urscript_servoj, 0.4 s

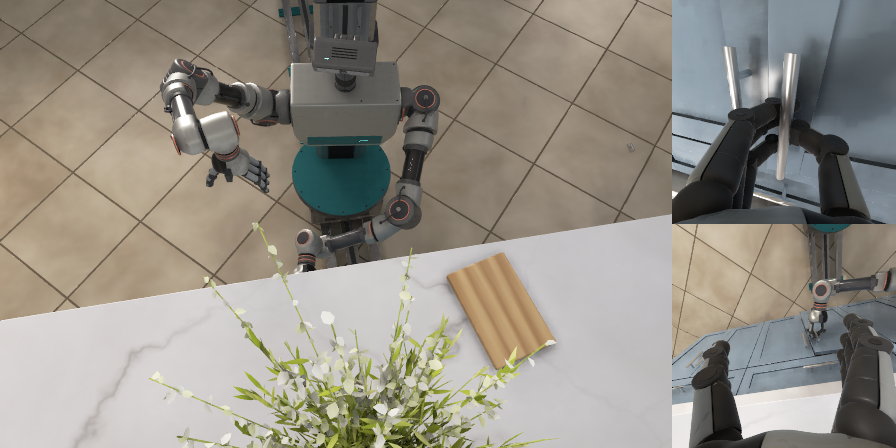R joints -21 147 44 67 -42 113 111, 470 -302 598, 0 0 -100, 0 100 0, 126, tips 0 -75 145, 23 74 147, 0 74 147, -23 74 147. L joints 74 -8 -116 71 -13 -80 27, 707 -154 177, 100 -9 0, 9 100 0, 0, tips 0 3 140, 23 8 139, 0 -8 146, -23 8 139. Torso joints 281. Base. Camera 1136 -69 1790, -41 2 -91, 3 100 1
servoj([-0.3711, 2.5605, 0.7705, 1.1719, -0.7376, 1.9700, 1.9315]) # right
rq_move(0) # right
set_thumb([0.000, -0.075, 0.145]) # right
set_index([0.023, 0.074, 0.147]) # right
set_middle([0.000, 0.074, 0.147]) # right
set_ring([-0.023, 0.074, 0.147]) # right
servoj([1.2907, -0.1309, -2.0185, 1.2430, -0.2354, -1.4035, 0.4751]) # left
rq_move(255) # left
set_thumb([0.000, 0.003, 0.140]) # left
set_index([0.023, 0.008, 0.139]) # left
set_middle([0.000, -0.008, 0.146]) # left
set_ring([-0.023, 0.008, 0.139]) # left
set_torso([0.281])
set_base([0.000, 0.000, 0.0000])

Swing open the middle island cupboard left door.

servoj([1.3094, -0.0786, -2.0426, 1.3625, -0.2782, -1.4007, 0.4873]) # left
set_thumb([0.000, -0.015, 0.129]) # left
set_index([0.023, 0.010, 0.139]) # left
set_middle([0.000, 0.011, 0.138]) # left
set_ring([-0.023, 0.010, 0.139]) # left
